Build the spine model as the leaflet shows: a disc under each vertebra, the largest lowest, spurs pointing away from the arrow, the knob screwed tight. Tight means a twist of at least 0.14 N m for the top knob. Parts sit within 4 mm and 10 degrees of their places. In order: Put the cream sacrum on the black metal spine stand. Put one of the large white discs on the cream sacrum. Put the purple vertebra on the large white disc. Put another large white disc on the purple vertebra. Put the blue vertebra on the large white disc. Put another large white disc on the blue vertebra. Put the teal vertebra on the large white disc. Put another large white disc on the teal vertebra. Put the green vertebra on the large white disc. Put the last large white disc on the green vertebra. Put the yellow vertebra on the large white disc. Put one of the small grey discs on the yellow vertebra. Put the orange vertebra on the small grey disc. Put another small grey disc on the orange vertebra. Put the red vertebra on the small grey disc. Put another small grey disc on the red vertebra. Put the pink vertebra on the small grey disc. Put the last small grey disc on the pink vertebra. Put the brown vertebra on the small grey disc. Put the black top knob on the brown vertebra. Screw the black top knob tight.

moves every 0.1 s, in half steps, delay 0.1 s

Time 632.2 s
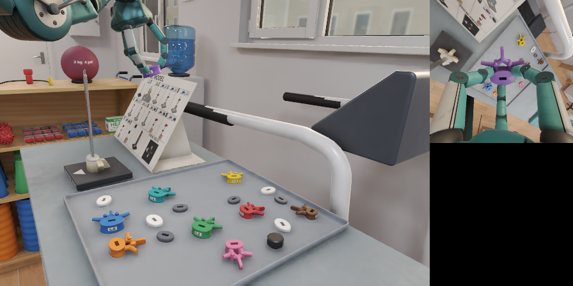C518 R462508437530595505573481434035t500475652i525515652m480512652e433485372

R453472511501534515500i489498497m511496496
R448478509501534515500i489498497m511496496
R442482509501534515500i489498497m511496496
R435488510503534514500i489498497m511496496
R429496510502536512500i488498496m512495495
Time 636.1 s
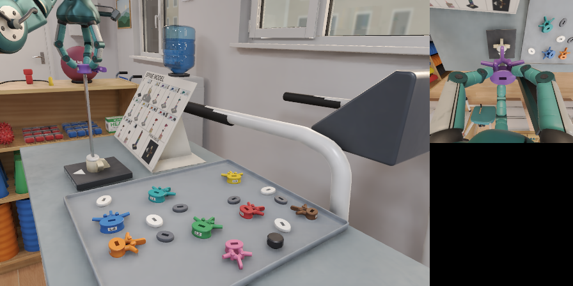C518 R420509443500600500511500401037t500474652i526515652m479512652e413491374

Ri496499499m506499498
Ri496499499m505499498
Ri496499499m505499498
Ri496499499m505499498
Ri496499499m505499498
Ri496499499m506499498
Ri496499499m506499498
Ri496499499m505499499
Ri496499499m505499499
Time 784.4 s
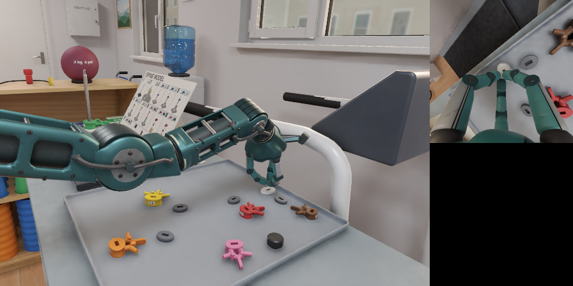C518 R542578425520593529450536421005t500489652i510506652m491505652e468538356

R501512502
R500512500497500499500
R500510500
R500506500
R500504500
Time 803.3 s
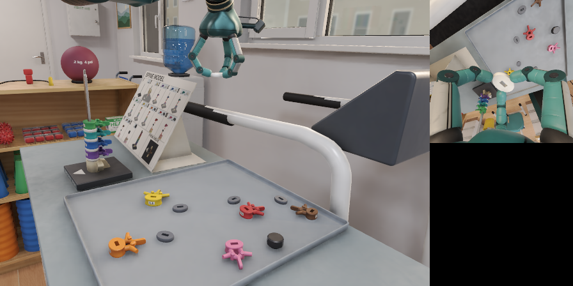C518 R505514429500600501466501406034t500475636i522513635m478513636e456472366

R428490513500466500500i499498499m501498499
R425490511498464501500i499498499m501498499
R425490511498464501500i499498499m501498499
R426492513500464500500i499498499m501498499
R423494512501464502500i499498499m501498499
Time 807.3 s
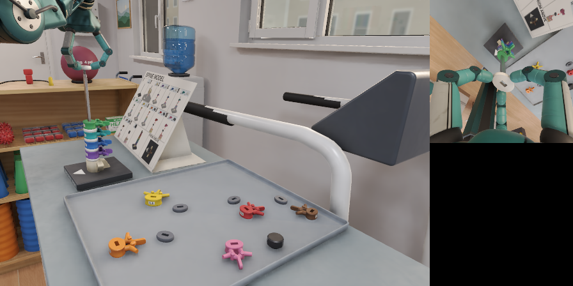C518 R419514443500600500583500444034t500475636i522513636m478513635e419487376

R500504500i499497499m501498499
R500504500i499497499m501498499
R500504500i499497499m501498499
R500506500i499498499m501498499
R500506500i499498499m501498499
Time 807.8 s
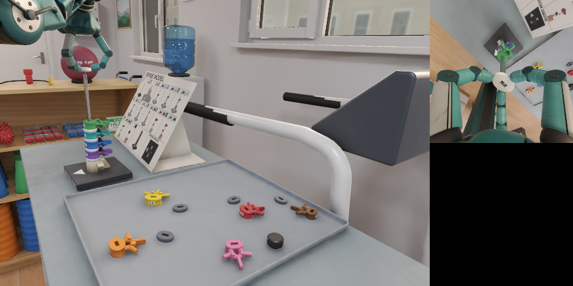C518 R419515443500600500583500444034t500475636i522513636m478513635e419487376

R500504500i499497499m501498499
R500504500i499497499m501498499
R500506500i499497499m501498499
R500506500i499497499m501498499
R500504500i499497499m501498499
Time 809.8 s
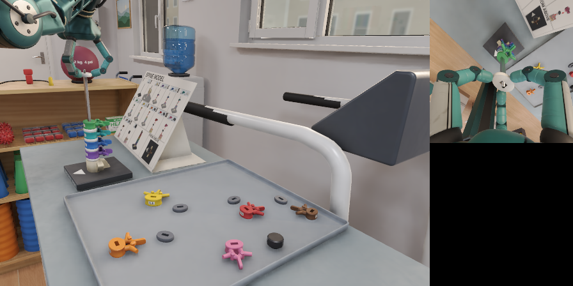C518 R419518443500600500583500444034t500475636i522513636m478513635e419488375

R502508499i499498499m501498499
R502508499i499498499m501498499
R501508497i499498499m501498499
R499508498i499498499m501498499
Ri499497499m500498499
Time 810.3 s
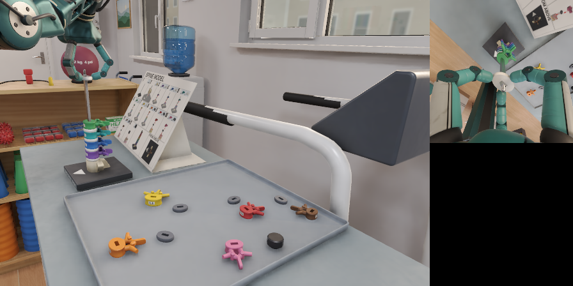C518 R419521443500600500583500444034t500474636i522513636m478513635e419489374

Ri499497499m500498500
Ri498497499m500498500
Ri498497499m500498500
Ri499498499m501498499
R500502500i499498499m500498499
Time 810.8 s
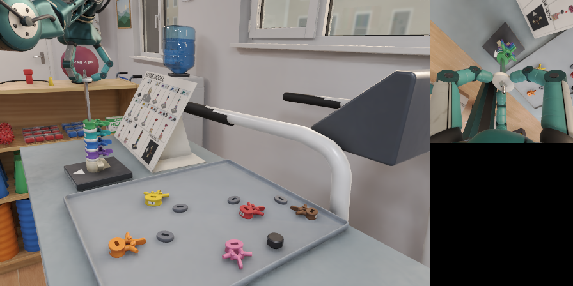C518 R419521443500600500583500444034t500474636i522513635m478513636e418489374

R500508500i499498499m500498499
R501514497i499498500m500498500
R501520497i499498500m500498500
R502524499i499498500m500498500
R502524499i499498499m500498500
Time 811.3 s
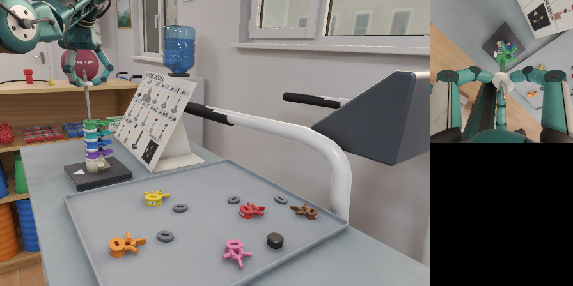C518 R419525443500600500583500444035t500474636i522513636m478513635e418490373

R502522499i499498499m500498500
R502522499i499498499m500498500
R499524498i499498499m500498499
R499522498i499498499m501498499
R500516500i499498499m501498499
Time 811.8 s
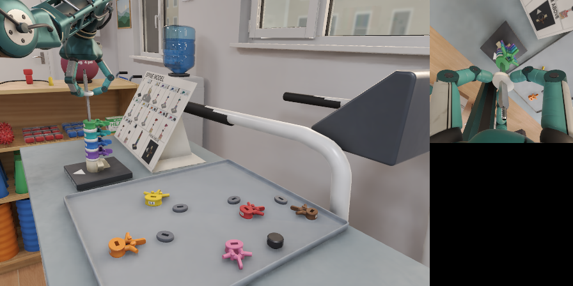C518 R419531443500600500583500444034t500474636i522513636m478513635e418492372

R500510500i498497499m500498500
Ri499497499m500498500
Ri499497499m500498500
Ri499498499m501498499
Ri499498499m501498499
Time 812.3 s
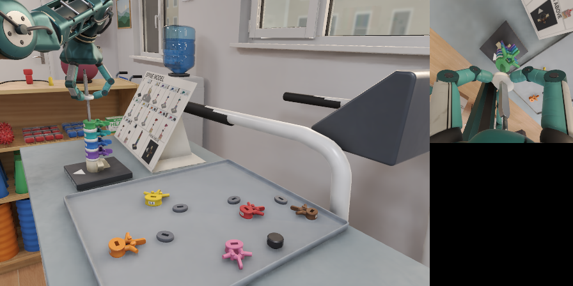C518 R419533443500600500583500444034t500474636i522513636m478513636e418493371

Rt500500501i499498500m500498500
Rt500494506i503501504m496501504
Rt500474517i522512517m477512517
Rt500456517i538521518m462521518
Rt500454510i545526511m455526511
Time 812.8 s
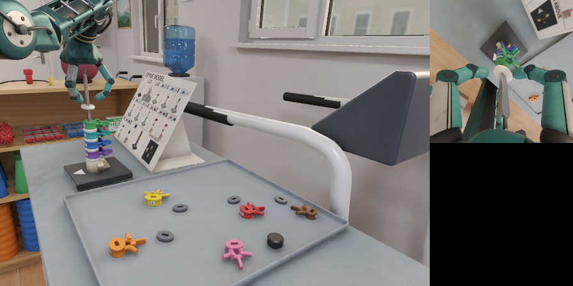C518 R419533443500600500583500444061t500459648i533519647m467519647e418493371

hold
Rt500483498
Rt500491498i506504498m494503498
Rt500495499
R502500499
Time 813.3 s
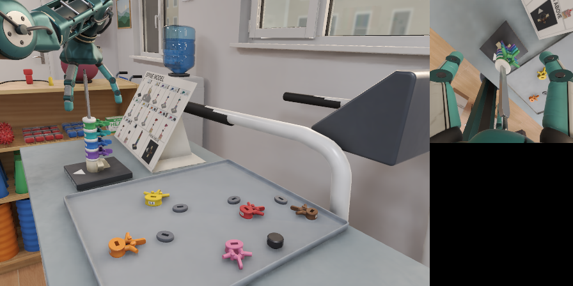C518 R419533443500600500583500444148t500417653i572541653m428542653e418493371

R510498503
R521494509
R537488518
R545486522
R532490516
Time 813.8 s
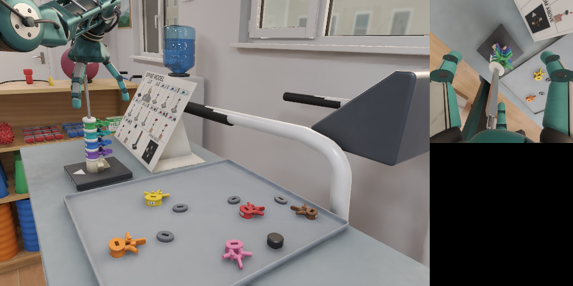C518 R425531445500600500583500444148t500416653i573542652m427542652e420490373

hold
hold
hold
R499500498
Rt500501500i499500500m501499500
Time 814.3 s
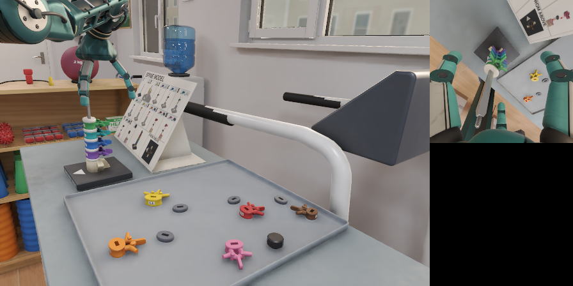C518 R427530447500600500583500444148t500416653i573542652m427542652e423487375

R523500509t500506500i494497500m506497500
R553500522t500512500i490494500m511494500
R576506514t500511500i490494500m511494500
R580514491t500509500i490494500m510494500
R574522463t500506500i490494500m510494500
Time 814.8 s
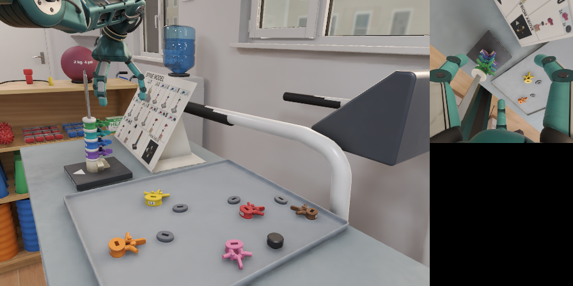C518 R439531449500600500583500444127t500428653i562536653m438536652e428480378

R560522443t500505500i490494500m510494500
R548526430t500505500i490494500m510494500
R545530427t500507500i490494500m510494500
R542540431t500508500i490494500m511494500
R539550438t500509500i490494500m510494500
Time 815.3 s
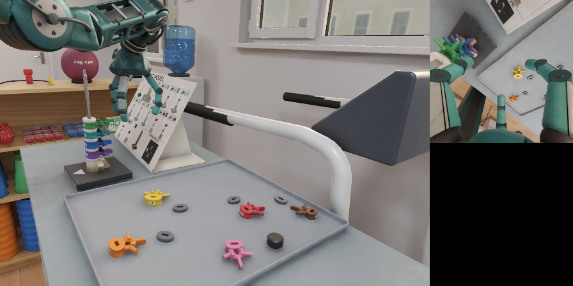C518 R453538433500600501583501444098t500437653i547527653m453527652e435489368

R534560444t500509500i490494500m510494500
R531564447t500509500i490494500m510494500
R529566446t500509500i489494500m510494500
R527566447t500510500i490494500m510494500
R527568447t500512500i495497500m504497500
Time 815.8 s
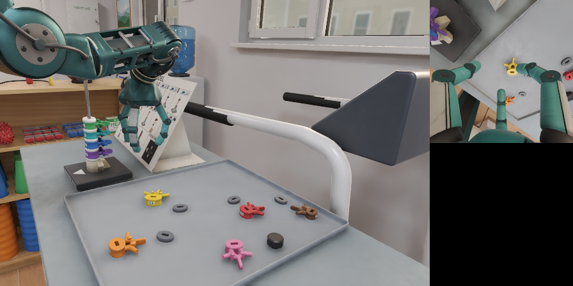C518 R462554418499600500583501444066t500451653i533519653m468519653e437498357

R528568449t500512500i496498500m504498500
R526566456t500513500
R522560462t500507498i489493497m511493497
R517546472t500502500i499500500m501500500
R511530483t500502500
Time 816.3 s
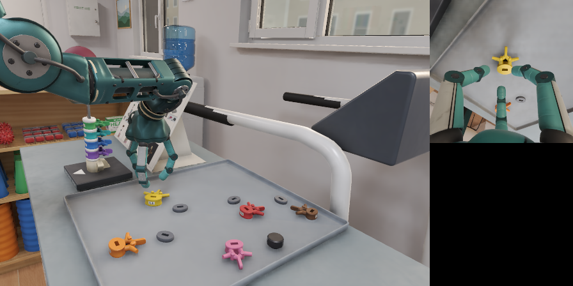C518 R468571406499600500583501444041t500467652i524514652m477514651e438501350

R505514492
Rt500502500
hold
R500500500
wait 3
R500502500
R501506502
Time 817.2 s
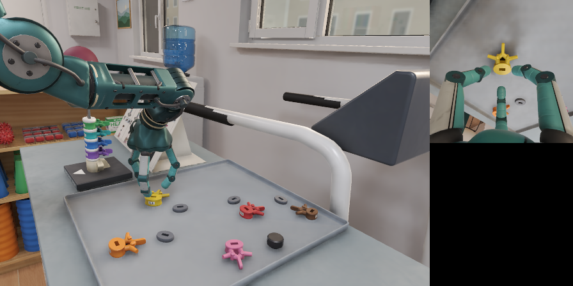C518 R469574405500600500583500444045t500469653i527516653m473515652e439501349

R503510501
R502512499
R500512500500502500500
R500510500
R500510500
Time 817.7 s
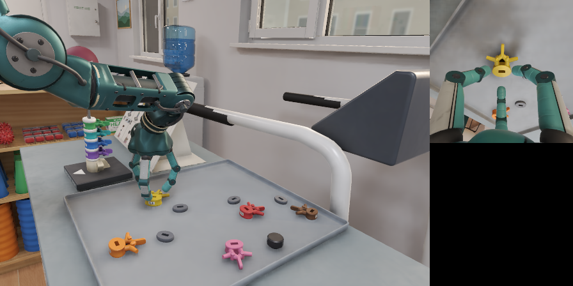C518 R470577405500600500582500443045t500469653i527516653m473515652e440500349

R500512500
R500512500
R500512500
R500510500
R500510500
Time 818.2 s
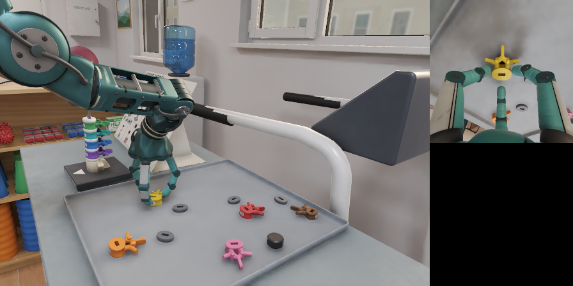C518 R470580405500600500582500443045t500469653i527516653m473515652e441499350

R500510500
R500512500
R500512500
hold
hold
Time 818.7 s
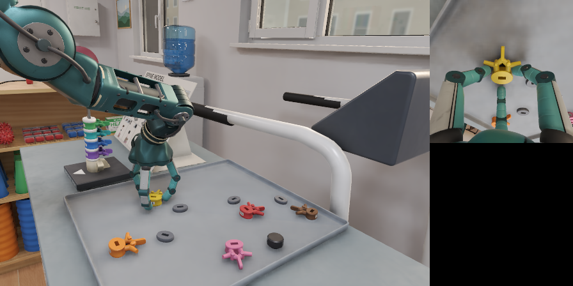C518 R470583405500600500582500443045t500469653i527516653m473515652e443497352

R500500500
hold
Rt500502500i498499500m501499500
Rt500505500i495497500m504498500
Rt500505500
Rt500505500i495497500m504498500
Rt500505500i495497500m504498500
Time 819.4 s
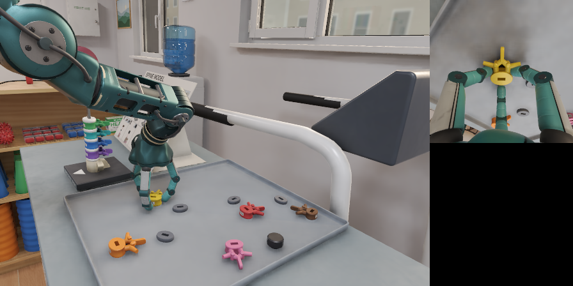C518 R470583405500600500582500443038t500473653i524514653m476514652e443497352

Rt500501500i499500500m504498500
Rm504498500
Rm504498500
Rm504498500
Rm504497500
Rt500503499i496498499m502499499
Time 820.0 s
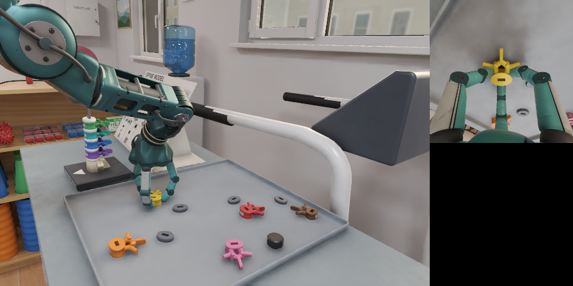C518 R470583405500600500582500443032t500474653i523513653m482510653e443497352

Rt500505498i493496497m504498497
hold
Ri495497498m504498498
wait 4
R500490500
R500478500
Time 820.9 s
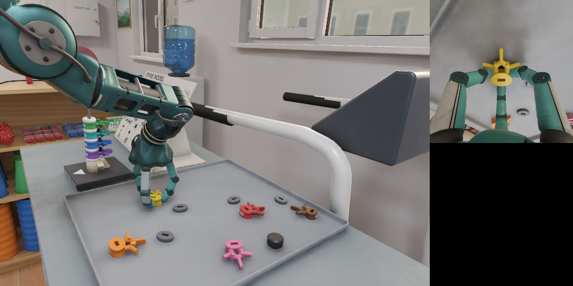C518 R470583405500600500582500443031t500475652i522513653m482510652e443497352

R497456503500502500500
R493436505
R486420509500504500500
R482412513500506500500
R477408517500510500500
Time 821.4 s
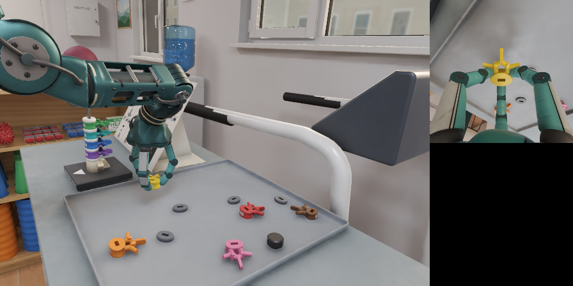C518 R469572406500600500582500442031t500475652i522513653m482510652e438502348

R474408521500512500500
R470410522498512501500
R469412525498514501500
R465414526500516500500
R463416527501518502500
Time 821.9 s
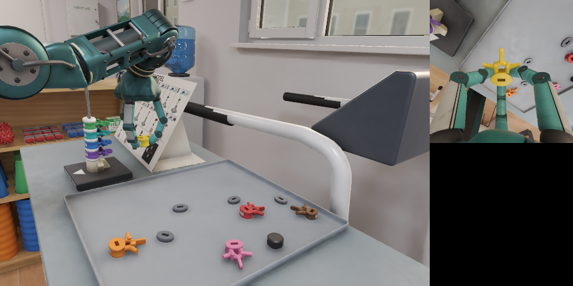C518 R461546411500600500575500433031t500475652i522513653m482510652e434504350

R460418530501520502500
R457420533500522500500
R454420537500524500500
R454422537498526501500
R450426538500528500500
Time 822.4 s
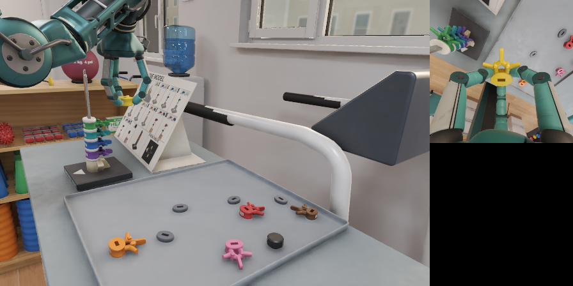C518 R451524420500600501561500421031t500475652i522513653m482510652e431500357

R448430539500530500500
R443434541501532502500
R439442547500534500500
R434460551500536500500
R432478552500536500500
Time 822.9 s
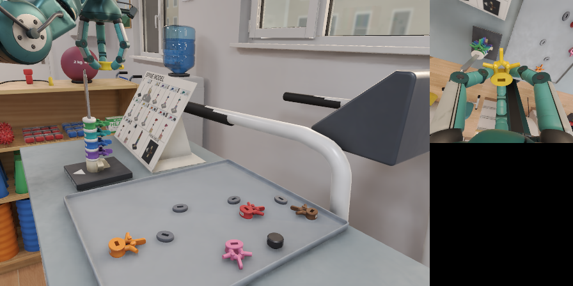C518 R436506431500600500536500407031t500475652i522513653m482510652e425493368

R437498548500530500500
R445510540502522499500
R459514528
R476512516502504499500
R491508505
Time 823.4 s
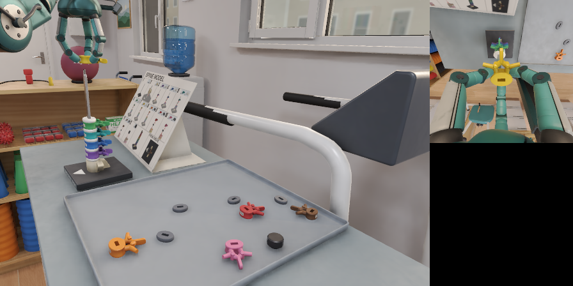C518 R422505442500600500513500401031t500475652i522513653m482510652e414490374

R498504501
hold
hold
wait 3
R502502499
R501504497
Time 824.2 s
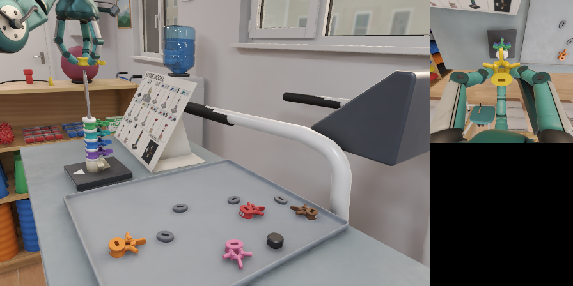C518 R420506443500600501513501401031t500475652i522513653m482510652e413490374

R501506497
R501506497
R502506499
R500506500
R500504500
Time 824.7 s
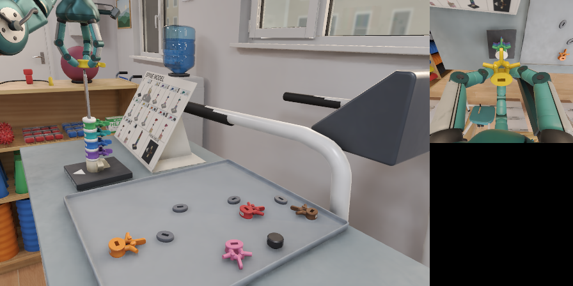C518 R420508443500600501513501401031t500475652i522513653m482510652e413491374

R499504498
hold
R500502500
R500504500
R500506500
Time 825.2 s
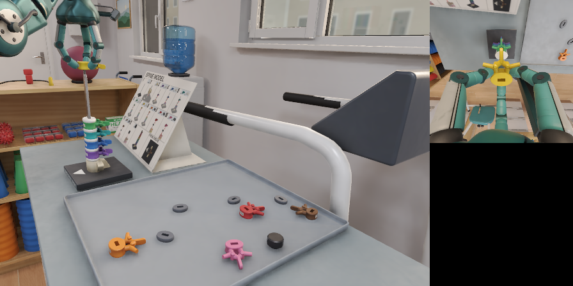C518 R420509443500600501513501401031t500475652i522513653m482510652e413492373

R500506500
R500506500
R500506500
R500504500
R500504500
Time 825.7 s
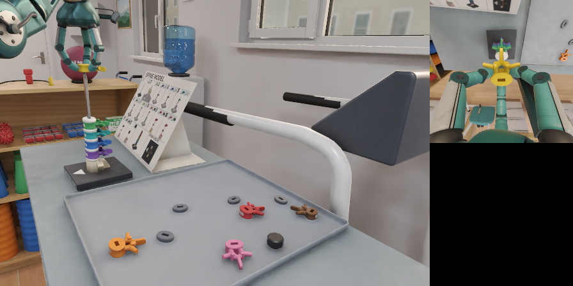C518 R420511443500600501513501401031t500475652i522513653m482510652e413493372

R500506500
hold
R500502500
hold
hold
hold
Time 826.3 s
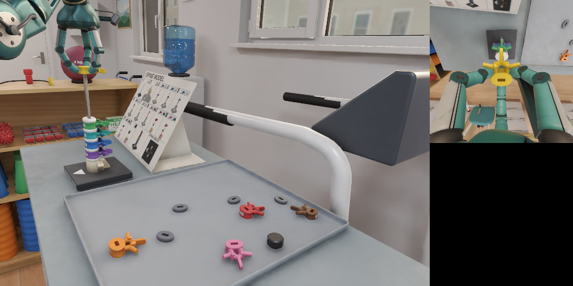C518 R420512443500600501513501401031t500475652i522513653m482510652e413493372

hold
R502502499
R501504497
R501508497
R500508500498502501500
R501508502
R500508500500500500500
